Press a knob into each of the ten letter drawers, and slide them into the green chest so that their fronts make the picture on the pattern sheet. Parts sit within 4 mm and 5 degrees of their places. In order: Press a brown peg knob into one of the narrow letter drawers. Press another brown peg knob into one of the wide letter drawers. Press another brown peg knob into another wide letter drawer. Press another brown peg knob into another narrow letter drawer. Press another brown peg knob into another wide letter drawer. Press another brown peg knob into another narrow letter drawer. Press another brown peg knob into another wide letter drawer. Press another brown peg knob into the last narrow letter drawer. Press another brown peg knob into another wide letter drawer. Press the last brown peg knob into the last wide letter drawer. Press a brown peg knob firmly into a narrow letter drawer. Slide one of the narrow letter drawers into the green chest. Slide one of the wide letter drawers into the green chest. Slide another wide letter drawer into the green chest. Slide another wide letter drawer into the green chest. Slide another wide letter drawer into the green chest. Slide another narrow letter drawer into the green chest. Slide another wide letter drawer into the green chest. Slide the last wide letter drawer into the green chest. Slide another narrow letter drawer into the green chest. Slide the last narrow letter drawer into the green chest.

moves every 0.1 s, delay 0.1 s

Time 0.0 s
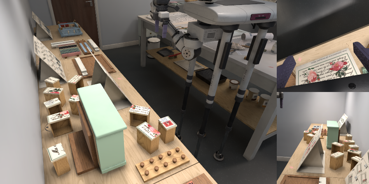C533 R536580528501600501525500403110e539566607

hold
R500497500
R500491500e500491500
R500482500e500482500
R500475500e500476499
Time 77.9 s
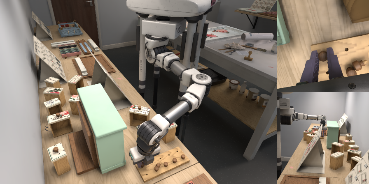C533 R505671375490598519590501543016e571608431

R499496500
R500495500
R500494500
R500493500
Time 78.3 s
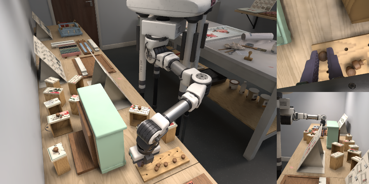C533 R505670375490598519590501543016e572607431

R500491500
R500486500
R499481499
R499474499
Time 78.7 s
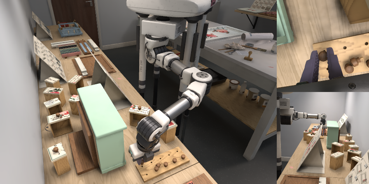C533 R505666375490598519590501543016e572605431

R500468500
R501459500
R502453500
R501448499
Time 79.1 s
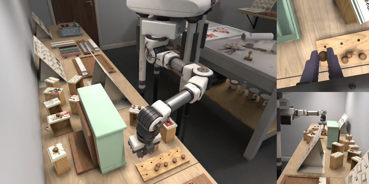C533 R505655375490598519590501543016e572598431

R500446500
R499446500e492468501
R498447502e491460504
R492450506
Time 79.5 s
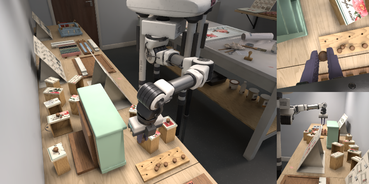C533 R505631375490598519590501543016e570587431

R485454511
R474463517
R466471522e485480500
R460481526
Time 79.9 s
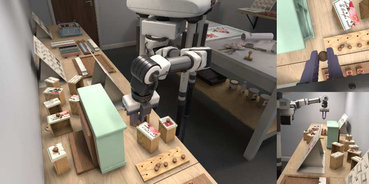C533 R499612379490598519590501543016e565575432

R458488527
R456493528
R455494530
R456495532e481499493
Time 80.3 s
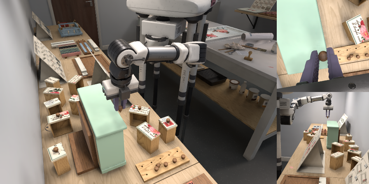C533 R482606390490598519590501543016e558570431

R458496533
R460498532
R460499531
R460499532
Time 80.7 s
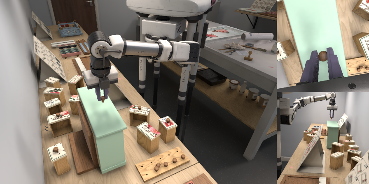C533 R465604403490598519590501543016e550568429

R460498533
R461498534
R461499535
R461501536
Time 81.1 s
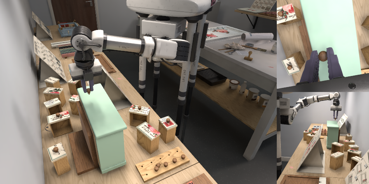C533 R448604417490598519590501543016e539566428

R461501537
R461500538e466501500
R462499539e463510498
R463499539
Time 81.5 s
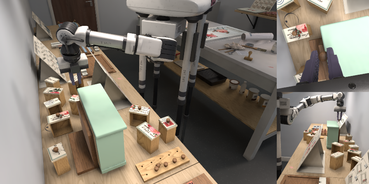C533 R432604432490598519590501543016e526565428

R464500538
R463501537
R461501536
R460501536
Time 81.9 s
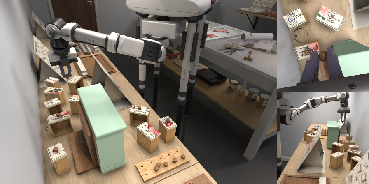C533 R417604448490598519590501543016e511566430

R460500537
R460501537
R459502537
R460503537
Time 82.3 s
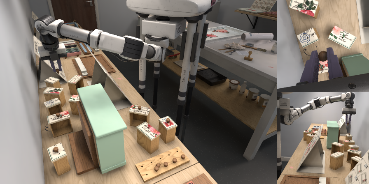C533 R401604464490598519590501543016e493566436

R461503537
R464504535
R466506533
R471511528
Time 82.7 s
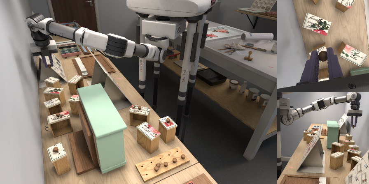C533 R385605479490598519590500543016e476567447

R476516524
R485521517
R492523511
R497521506
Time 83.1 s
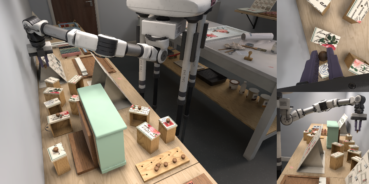C533 R375611489490598519590501543016e466570454

R499517503
R500511501
R500506500
hold
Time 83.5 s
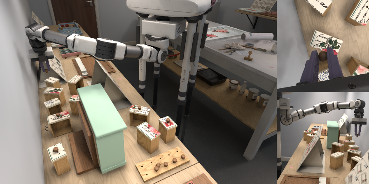C533 R374619491490598519590501543016e466574453

hold
hold
Re501494501
Re503485504
R500500500e504479507
